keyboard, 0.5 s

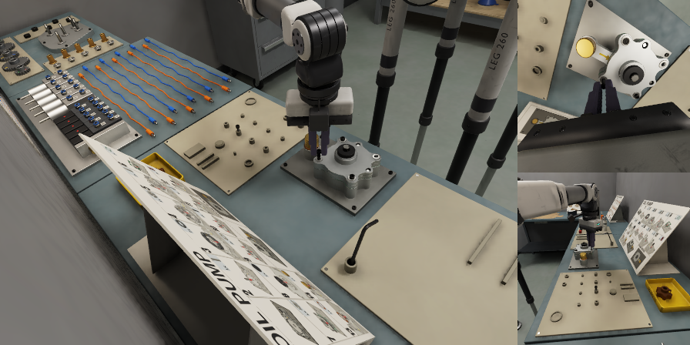R 62 444 491, 0 100 0, 99 0 -12, 8. Base. Camera 527, -9 71 70, 99 13 0

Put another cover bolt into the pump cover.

> f4 x3
